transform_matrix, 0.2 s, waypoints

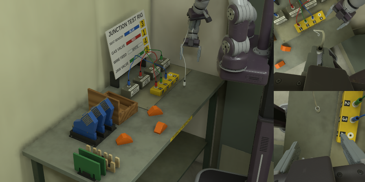R 355 -275 169, -2 42 -91, 100 5 1, 94. L 317 -103 454, 25 -30 -92, -78 -62 -1, 14. Base. Camera -66 2074 1381, 26 -81 -52, -95 -31 0
right matrix: -0.051 0.999 -0.017 0.355 0.904 0.053 0.424 -0.275 0.425 0.006 -0.905 0.169; gripper: 0.094
left matrix: 0.569 -0.784 0.248 0.317 -0.723 -0.621 -0.303 -0.103 0.391 -0.007 -0.920 0.454; gripper: 0.014
base: 0.000 0.000 0.000

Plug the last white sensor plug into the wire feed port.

right matrix: -0.086 0.996 -0.034 0.354 0.895 0.092 0.437 -0.275 0.438 0.007 -0.899 0.162
left matrix: 0.552 -0.802 0.227 0.313 -0.743 -0.597 -0.303 -0.113 0.379 -0.002 -0.925 0.428; gripper: 0.000
